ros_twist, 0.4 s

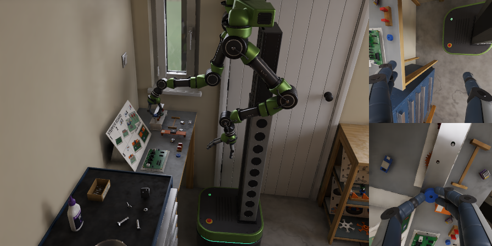R 567 -214 921, -5 -1 -100, -94 -34 5, 17, tips 0 -18 144, 12 15 146, -12 16 146. L 115 201 926, 38 -11 -92, -92 9 -39, 126, tips 0 75 145, 12 -74 147, -12 -74 147. Base. Camera 201 1791 2083, 7 -85 -52, -100 -8 0

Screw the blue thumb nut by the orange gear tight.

right_twist: {linear: {x: 0.000, y: 0.000, z: 0.000}, angular: {x: 0.01, y: 0.00, z: -0.11}}
right_gripper: {position: 0.002}
right_thumb: {thumb_x: 0.000, thumb_y: 0.000, thumb_z: 0.000}
right_index: {index_x: 0.000, index_y: 0.000, index_z: 0.000}
right_middle: {middle_x: 0.000, middle_y: 0.000, middle_z: 0.000}
left_twist: {linear: {x: 0.000, y: 0.000, z: 0.000}, angular: {x: 0.00, y: 0.00, z: 0.00}}
left_gripper: {position: 0.126}
left_thumb: {thumb_x: 0.000, thumb_y: 0.000, thumb_z: 0.000}
left_index: {index_x: 0.000, index_y: 0.000, index_z: 0.000}
left_middle: {middle_x: 0.000, middle_y: 0.000, middle_z: 0.000}
cmd_vel: {linear: {x: 0.000, y: 0.000}, angular: {z: 0.000}}
